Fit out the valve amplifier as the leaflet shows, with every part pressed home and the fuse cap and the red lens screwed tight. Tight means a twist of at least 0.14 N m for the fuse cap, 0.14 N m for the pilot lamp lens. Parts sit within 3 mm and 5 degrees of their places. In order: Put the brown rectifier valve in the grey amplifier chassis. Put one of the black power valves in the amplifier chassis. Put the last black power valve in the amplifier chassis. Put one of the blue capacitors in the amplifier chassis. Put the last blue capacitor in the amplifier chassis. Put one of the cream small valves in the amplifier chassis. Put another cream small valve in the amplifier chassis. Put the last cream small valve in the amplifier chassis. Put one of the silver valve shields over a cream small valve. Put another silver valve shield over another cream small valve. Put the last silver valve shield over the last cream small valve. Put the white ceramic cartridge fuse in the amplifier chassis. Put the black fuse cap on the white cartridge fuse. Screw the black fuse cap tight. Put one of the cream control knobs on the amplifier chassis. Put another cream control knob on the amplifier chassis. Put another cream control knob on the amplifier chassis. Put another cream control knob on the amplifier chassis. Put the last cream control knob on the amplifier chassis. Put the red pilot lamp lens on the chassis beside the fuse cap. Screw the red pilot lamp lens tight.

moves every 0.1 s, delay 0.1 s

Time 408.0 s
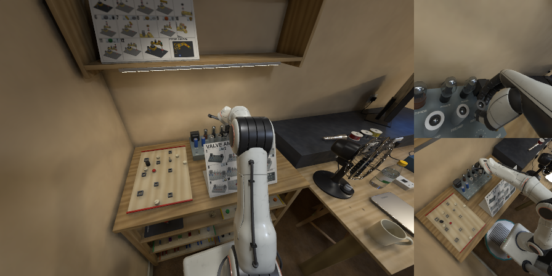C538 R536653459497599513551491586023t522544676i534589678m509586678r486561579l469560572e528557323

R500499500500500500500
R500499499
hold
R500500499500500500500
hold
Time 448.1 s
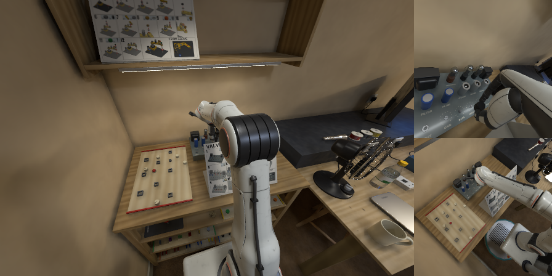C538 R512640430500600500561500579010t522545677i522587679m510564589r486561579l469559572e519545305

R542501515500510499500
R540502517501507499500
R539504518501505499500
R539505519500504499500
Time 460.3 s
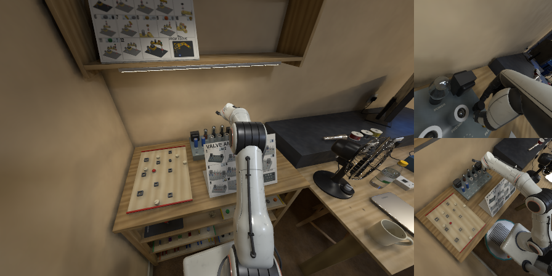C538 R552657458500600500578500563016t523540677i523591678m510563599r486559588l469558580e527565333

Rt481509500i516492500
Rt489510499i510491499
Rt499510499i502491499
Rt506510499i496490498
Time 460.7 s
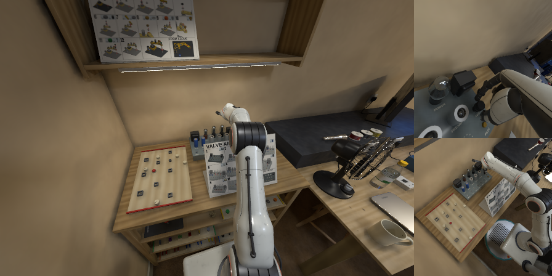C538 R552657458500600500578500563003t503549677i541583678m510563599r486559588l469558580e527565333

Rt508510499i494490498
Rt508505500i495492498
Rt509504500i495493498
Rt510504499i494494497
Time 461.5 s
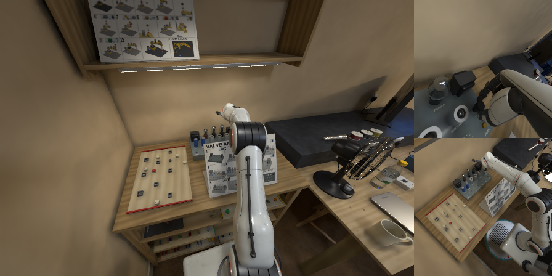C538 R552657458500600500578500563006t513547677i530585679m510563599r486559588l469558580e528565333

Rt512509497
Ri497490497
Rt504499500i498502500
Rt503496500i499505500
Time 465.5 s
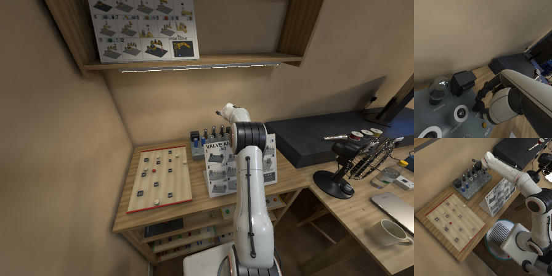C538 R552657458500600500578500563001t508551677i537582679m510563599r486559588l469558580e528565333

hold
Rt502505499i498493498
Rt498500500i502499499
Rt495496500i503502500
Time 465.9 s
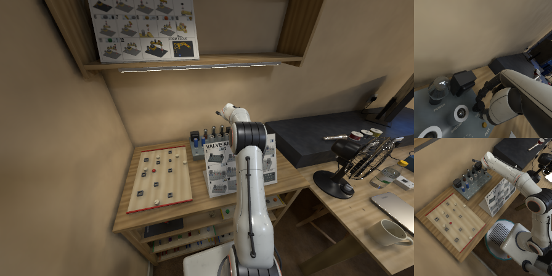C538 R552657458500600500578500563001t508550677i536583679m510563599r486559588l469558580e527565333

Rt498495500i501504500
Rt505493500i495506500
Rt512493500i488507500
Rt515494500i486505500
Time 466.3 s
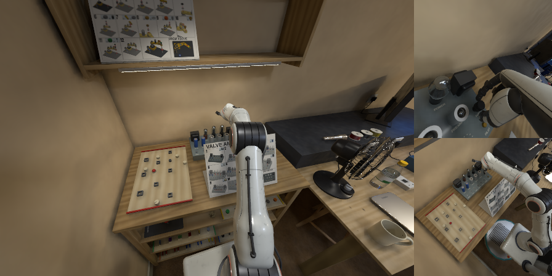C538 R552657458500600500578500563010t509544677i535588679m510563599r486559588l469558580e527565333

Rt498501500i501499500
Rt501500500i498501500m499499504r500499502l500499501
Rt503500499i496502499m499499507r500498505l500500502
Rl500500502
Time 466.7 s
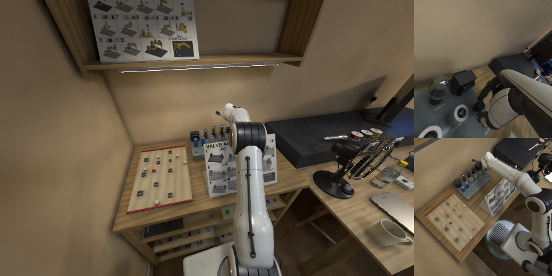C538 R552657458500600500578500563013t515542677i528591679m509562601r486558589l469557580e528565333

Ri496501500r500500503l501500502
R500499500
R499499501i499500500r500500501l501499502
hold
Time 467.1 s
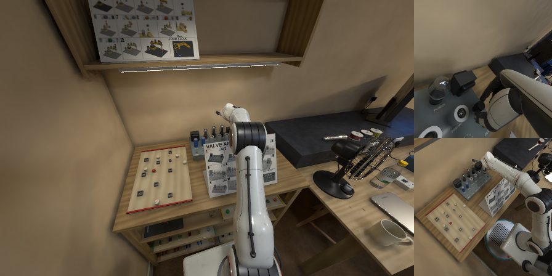C538 R552657458500600500578500563015t521541676i522593679m509562605r486557593l470557583e528565333

hold
Ri499500500l500499501
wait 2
Rt501499501i500499500
Rt500503501i500495500
Rt500504500
Rt500506500i500494500
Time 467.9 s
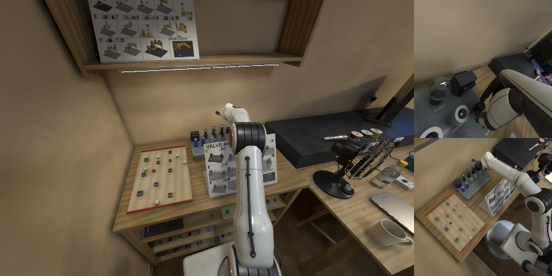C538 R552657458500600500578500563014t521541677i522591678m509562606r486557594l470555584e527566333

Rt500501500i500494500
R500499499t500502499i500498499
Rt501506498i501495498m500500499r500500499l501500499
Rt501510497i501492497m500499495r500500496l501501497
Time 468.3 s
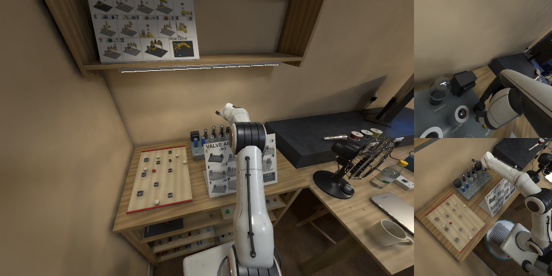C538 R552657458500600500578500563011t521542677i522587678m509562606r486557594l470555584e527566333

Rt501512497i501490497l501501496
Rm500500495r500500496l501501496
Rm500500495r500500496l501501496
Rr500500496
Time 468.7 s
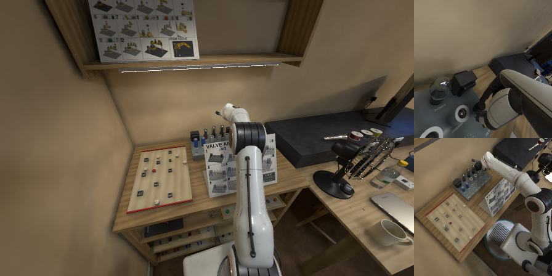C538 R551657458500600500578500563010t521544676i522587678m509562600r486557589l470556580e527566333

Rm500500496r500501496l500501497
Rm500500496r500501496l500500497
hold
Rm500500496r499501496l500501497
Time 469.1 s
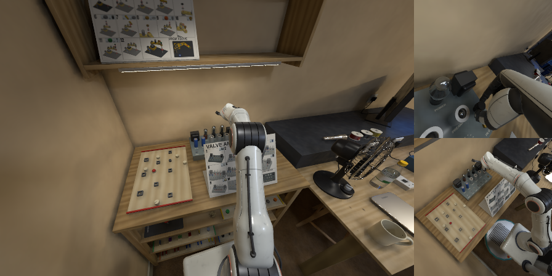C538 R551657458500600500578500563010t521544676i522587678m509562595r486557584l470557576e527566333

Rm500500496
hold
Rm500501497r500502498l500501498
hold
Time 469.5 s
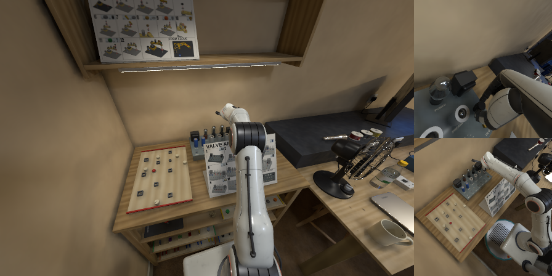C538 R551657458500600500578500563010t521544676i522587678m509562590r486559581l469559573e527566333

hold
Rm500501500r499502499
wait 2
Rt501509498i501491498m500500501r500499501l500500501
Rt500499500i500501500m500499503r500499502l500499502
Rt499495500i500505500m500499504r500499503l501499503
Rt494496500i505504500m500500504r500499503l501499503
Rt488501500i512500500m500500503r500499503
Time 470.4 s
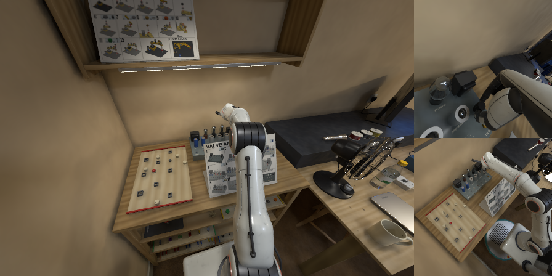C538 R551657458500600500578500563013t521542677i522589678m510563592r486560581l469559574e527566333

Rt483507500i516494500m500500503r500500503l501500502
Rt485509500i514491500r500500502l501500502
Rt494509499i506491499m500500502r500500502
Rt503510499i498490498
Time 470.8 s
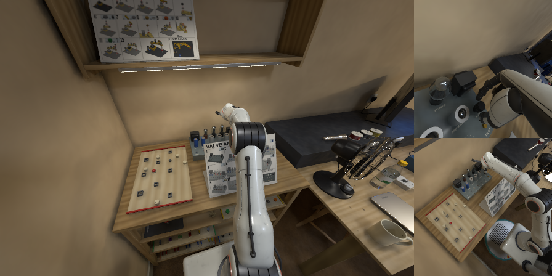C538 R551657458500600500578500563008t503545677i539586678m509563596r486559585l469558577e527566333

Rt509511499i494489497m500500502l500500501
Rt510507500r500500501
Ri495493498
Rt510505500i495494498
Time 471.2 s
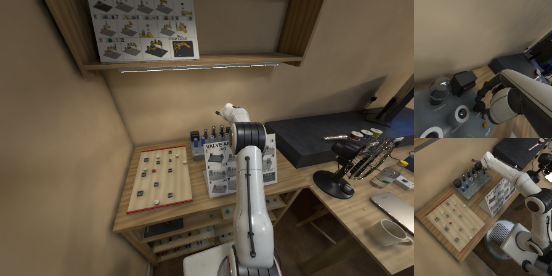C538 R551657458500600500578500563000t505552676i538579678m509563598r486559586l469558578e527566333

Rt511505499i494494497
Rt512505498i493494497r500500501l501500501
Rt513506497i493493496m500500501
Rt513507497i493492496
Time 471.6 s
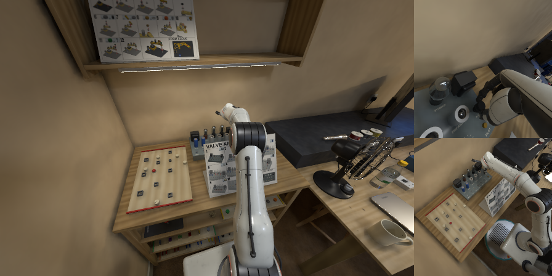C538 R551657458500600500578500563004t509548677i533583678m509563598r486559587l469558578e527566333

Rt512509497i494491497
Rt510510497i495491497
Rt505499500i496501500
Rt502497500i498503500
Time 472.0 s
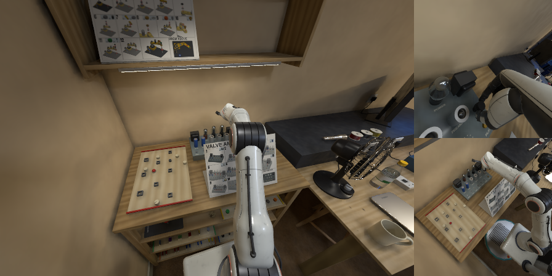C538 R552657458500600500578500563009t519544677i524586678m509563599r486559588l470558579e527566333

Rt502495500i500505500
Rt498497500i503504500
Rt491500500i509501500
Rt484505500i514496500
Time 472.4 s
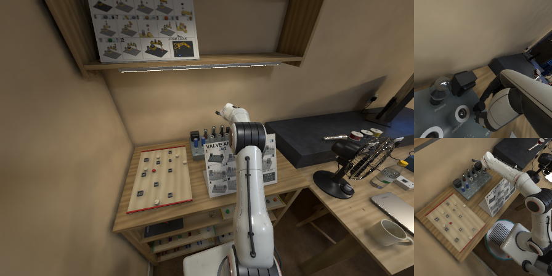C538 R551657458500600500578500563015t521540677i522590678m510563599r486559588l470558579e527566333

Rt483509500i515492500
Rt490509500i509491500
Rt500510500i502490499
Rt507511499i495489497
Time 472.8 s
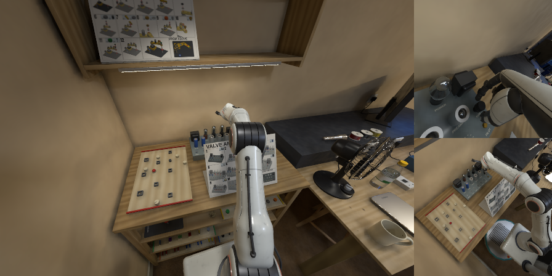C538 R551657458500600500578500563008t503545677i539585678m509563599r486559588l470558579e527566333

Rt509511499i494489497
Rt509506499i495493498
Rt509505499i495494497
Rt511505499i495494497
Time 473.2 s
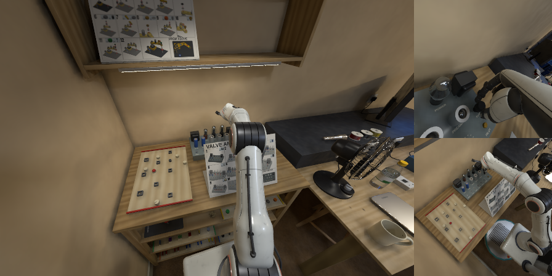C538 R551657458500600500578500563000t505552677i538579678m509563599r486559588l470558579e527566333

Rt512505499i494494497
Rt513506498i493494497
Rt513507497i492493496
Rt512508497i493492497
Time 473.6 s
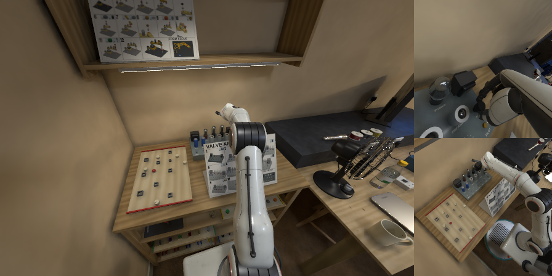C538 R552657458500600500578500563005t511547677i532584678m509563599r486559588l470558579e527566333

Rt511510497i495491497
Ri497490497
Rt503498500i497502500
Rt501495500i498505500
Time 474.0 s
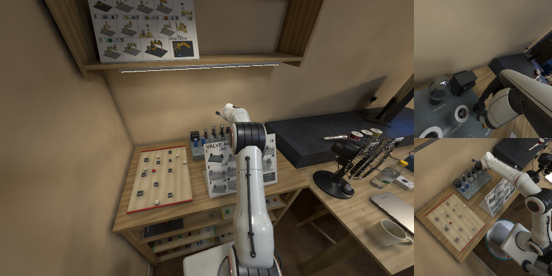C538 R552657458500600500578500563009t519544677i524586678m509563599r486559588l470558579e527566333

Rt500495499i501505500
Rt494498500i507502500
Rt486503500i513498500
Rt483508500i516493500
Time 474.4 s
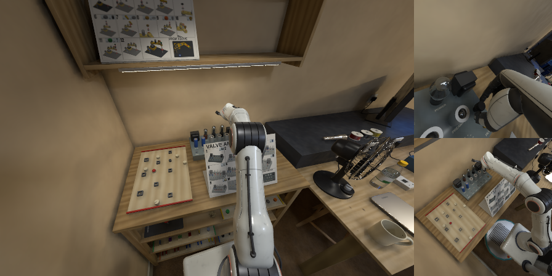C538 R551657458500600500578500563017t519539677i524591678m510563599r486559588l470558579e527566333

Rt487510500i512491500
Rt496510499i504491499
Rt505511499i497490498
Rt509511499i494489497
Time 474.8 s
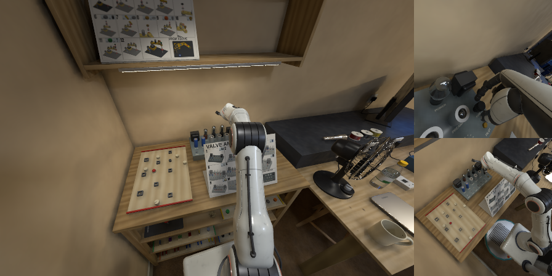C538 R551657458500600500578500563002t502549677i541582678m509563599r486559588l470558579e527566333

Rt510506500i495492498
Ri495493498
Rt510505499i495494497
R500500499t511505499i494494497
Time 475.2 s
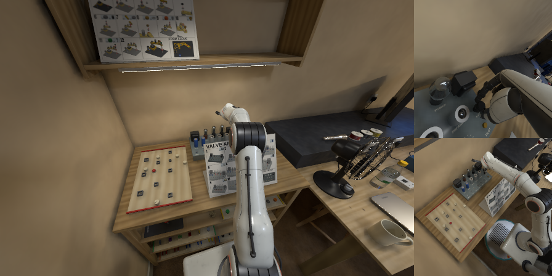C538 R551657458500600500578500563000t506551677i537580678m509563599r486559588l470558579e527566333

Rt512505498i493494497
Rt512506498i492493497
Rt513508497i493492496
Rt512509497i494491496
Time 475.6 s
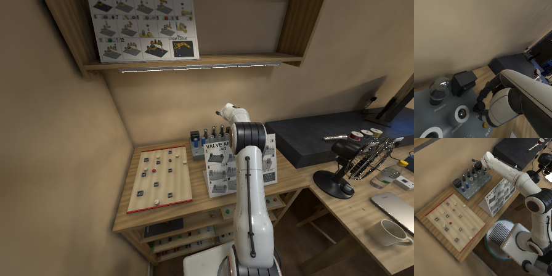C538 R552657458500600500578500563006t512546677i530584678m509563599r486559588l470558579e527566333

Rt510511497i496491497
Rt504499500i496502500
Rt502496500i498504500
Rt501495500i499505500
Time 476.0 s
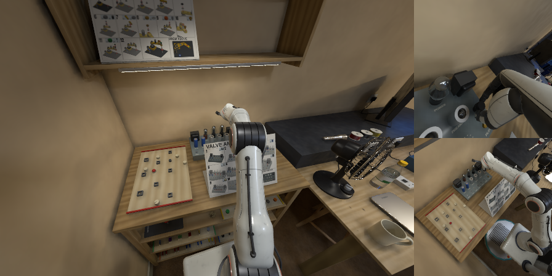C538 R552657458500600500578500563010t520544677i522587678m509563599r486559588l470558579e527566333

Rt497497500i504503500
Rt489501500i511500500
Rt484506500i516495500
Rt484509500i514492500
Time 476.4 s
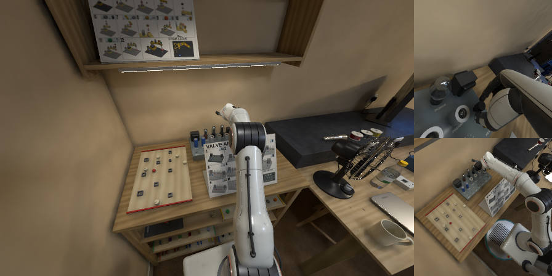C538 R551657458500600500578500563016t516540677i527591678m509563599r486559588l470558579e527566333

Rt492509499i507491499
Rt501510499i499490499
Rt508511499i495489498
Rt509510499i494490497
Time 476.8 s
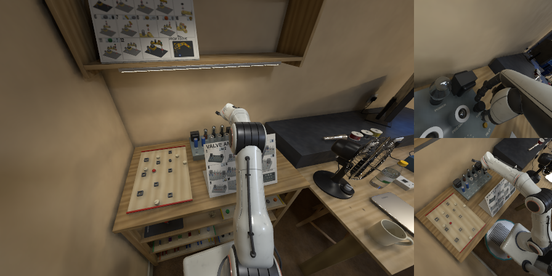C538 R551657458500600500578500563000t502550676i540580678m509563599r486559588l470558579e527566333

Rt509506500i495493498
Rt510505499i495494497
Rt511505499i495494497
Rt512505498i494494496
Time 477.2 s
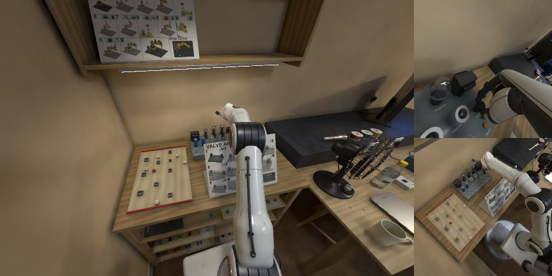C538 R551657458500600500578500563000t506551677i536581678m509563599r486559588l470558579e527566333

Rt512506498i493493497
Rt513507497i493493496
Rt512509497i493492497
Rt511510497i495491497
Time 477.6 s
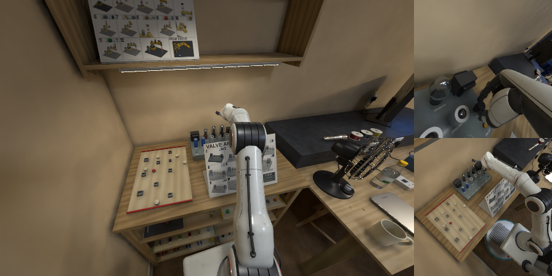C538 R552657458500600500578500563007t513546677i529585678m509563599r486559588l470558579e527566333

Rt509511497
Rt503497500i498503500
Rt501495500i499505500
Rt499496500i502505500
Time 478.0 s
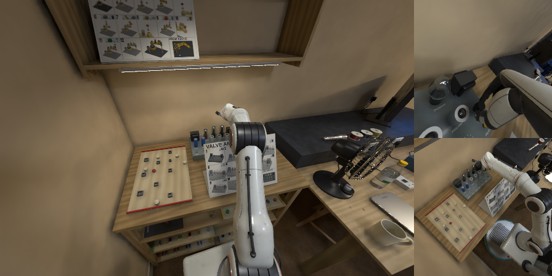C538 R552657458500600500578500563010t520543677i522587678m510563599r486559588l470558579e527566333

Rt492499500i508502500
Rt485504500i514497500
Rt483508500i515492500
Rt489509500i511491500
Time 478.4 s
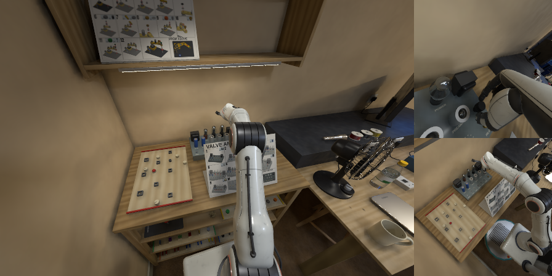C538 R551657458500600500578500563015t512541677i531590678m509563599r486559588l470558579e527566333

Rt498510499i503491499
Rt506511499i496490498
Rt509511499i493489497
Rt510506500i495493498
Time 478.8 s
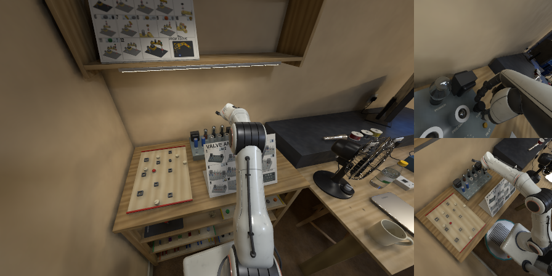C538 R551657458500600500578500563000t504552676i539579678m509563599r486559588l470558579e527566333

Ri495493498
Rt510505499i495494497
Rt511505498i494494497
Rt512506497i493494496
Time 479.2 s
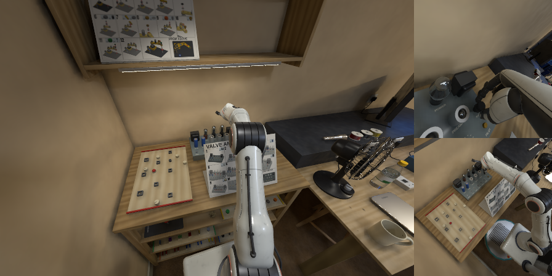C538 R551657458500600500578500563001t507550677i536581678m509563599r486559588l470558579e527566333

Rt513507497i493493496
Rt513508497i493492496
Rt511510497i494491497
Rt509511497
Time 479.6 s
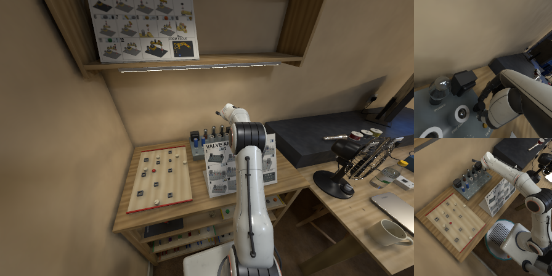C538 R552658458500600500578500563008t515545676i527586678m509563599r486559588l470558579e527566333

Rt503499500i497502500
Rt502496500i500505500
Rt501495500
Rt495498500i505503500
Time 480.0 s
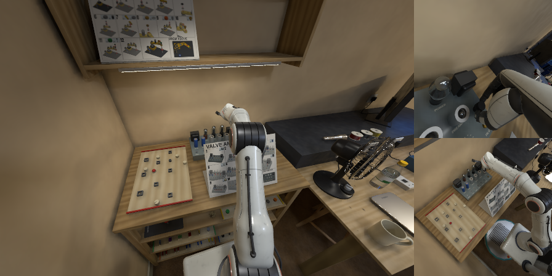C538 R551657458500600500578500563012t520542677i522588678m510563599r486559588l470558579e527566333

R500500499t487502500i511499500
Rt483507500i516494500
Rt486509500i514491500
Rt494509500i506491500
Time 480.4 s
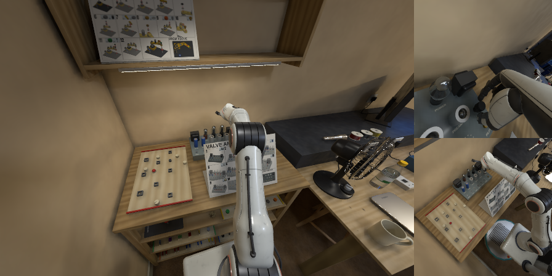C538 R551657458500600500578500563014t512541677i531590678m509563599r486559588l470558579e527566333

Rt503510499i498490498
Rt509511499i494489497
Rt510507500i494492498
hold
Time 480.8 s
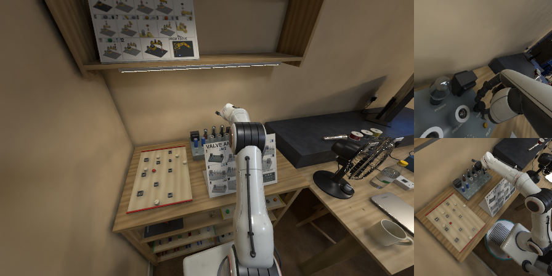C538 R551658458500600500578500563000t504552677i539579677m509563599r486559588l470558579e527566333

Rt510505499i495494498
Rt511506498i495494497
Rt512506498i493494497
Rt513507497i493494496
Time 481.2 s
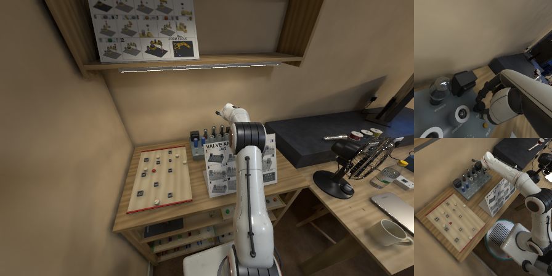C538 R551657458500600500578500563002t507549677i535581678m509563599r486559588l470558579e527566333

Rt513508497i493493496
Rt512509497i494492497
Rt510510497i495491497
Rt505499500i496501500
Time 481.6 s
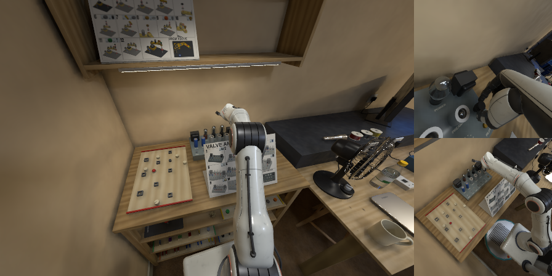C538 R552658458500600500578500563009t517544677i526586678m509563599r486559588l470558579e527566333

Rt502497500i498503500
Rt501496500i499505500
Rt498497500i503504500
Rt491500500i509501500
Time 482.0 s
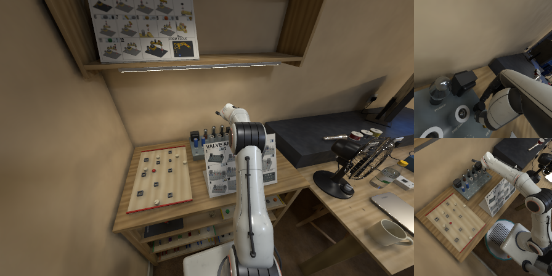C538 R551657458500600500578500563014t520541677i522589678m510563599r486559588l470558579e527566333

Rt484505500i515496500
Rt483509500i515492500
Rt490509500i509491500
Rt500510499i501491499
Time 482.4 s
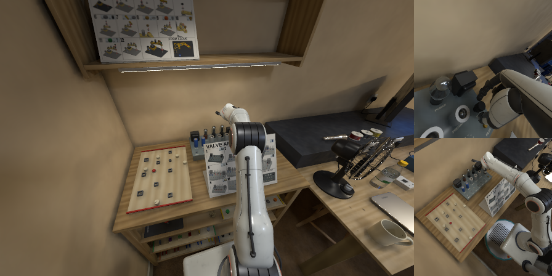C538 R551657458500600500578500563010t505544677i537587678m509563599r486559588l470558579e527566333

Rt507511499i495489498
Rt510511499i494489497
Rt510506500i496493498
Rt510505499i495494497
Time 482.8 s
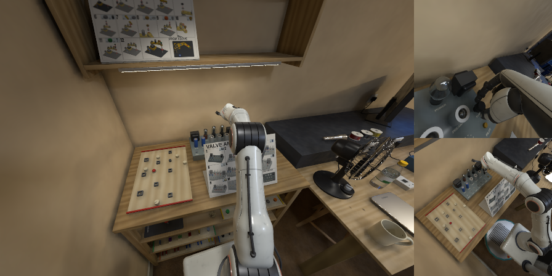C538 R551657458500600500578500563000t504552677i538579678m509563599r486559588l470558579e527566333

Rt511505499i495494497
Rt511505498i493494497
Rt512506498i493494497
Rt513507497i493493496
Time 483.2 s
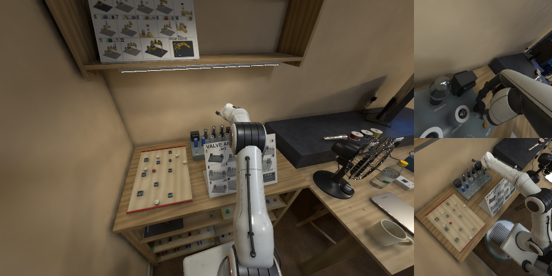C538 R552657458500600500578500563003t508548677i534582678m509563599r486559588l470558579e527566333

Rt512509497i493492496
Rt511510497
Rt510511497i497490497
Rt504498500i498502500
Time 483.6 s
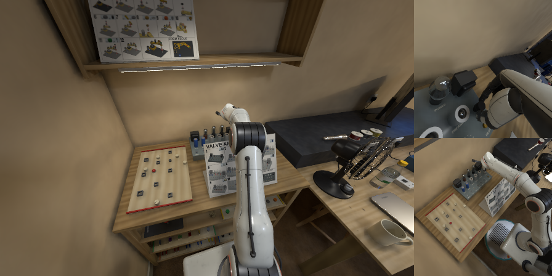C538 R552658458500600500578500563009t516544677i525586678m509563599r486559588l470558579e527566333

Rt502495499i499505500
Rt500495500i501505500
Rt494498500i506503500
Rt486503500i512498500
